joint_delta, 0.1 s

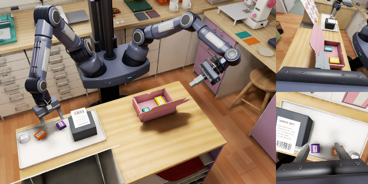R joints 12 18 -25 98 2 47 -58, 429 -442 108, 20 7 -98, 34 -94 0, 76. L joints 22 46 17 47 22 98 -96, 579 230 252, -8 -82 -57, -100 3 8, 0. Torso joints 505. Base. Camera 1211 -355 1051, -62 29 -73, 40 92 2

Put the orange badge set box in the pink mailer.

R599537512408543553377500 B500500500
